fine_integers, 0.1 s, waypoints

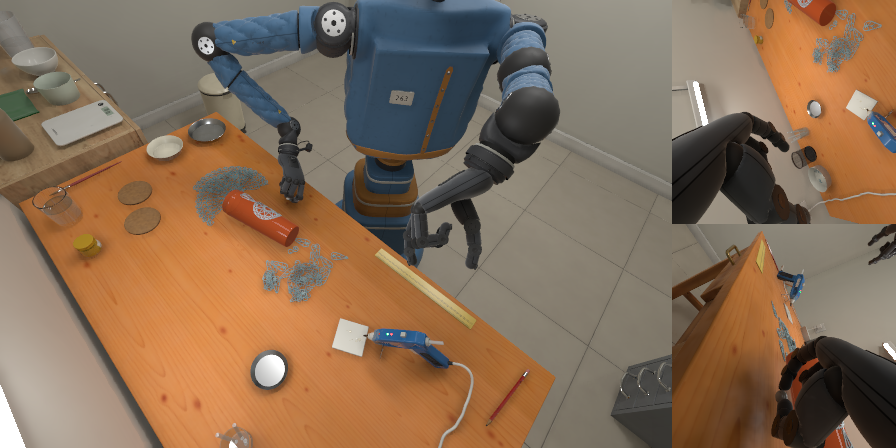R 307 -384 22, 45 -34 -83, 84 46 27, 2, tips 17 33 107, 25 59 108, 6 45 64, -14 42 56. L 723 -97 381, 74 5 -67, 19 94 29, 46, tips 17 -4 123, 27 -88 125, 6 -44 74, -13 -40 66. Camera 958 -276 789, -59 5 -81, 1 100 5
30732,-38354,2150,13804,21373,-535,208,1692,3322,10736,2503,5876,10834,560,4484,6369,-1352,4238,5645,72297,-9672,38139,3702,22876,2393,4603,1684,-356,12313,2736,-8840,12481,560,-4378,7449,-1310,-4013,6647

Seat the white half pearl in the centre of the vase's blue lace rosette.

32717,-39384,4150,13817,21381,-531,0,1819,3996,10444,2501,5276,10508,560,4490,6366,-1341,4242,5636,72347,-9693,38135,3741,22731,2401,4618,1677,-331,12324,2753,-8819,12483,560,-4390,7341,-1315,-4012,6618
